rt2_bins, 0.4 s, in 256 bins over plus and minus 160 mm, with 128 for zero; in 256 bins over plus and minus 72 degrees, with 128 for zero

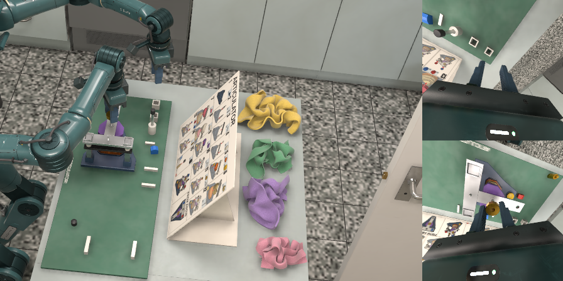R 451 55 166, 0 0 -100, -50 87 1, 29. L 556 266 136, 0 0 -100, -34 94 0, 34. Base. Camera 672 -1226 1543, 4 66 -75, 99 6 10

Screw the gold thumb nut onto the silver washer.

0 128 129 125 128 128 128 254 128 128 128 128 128 128 176 128 128 128
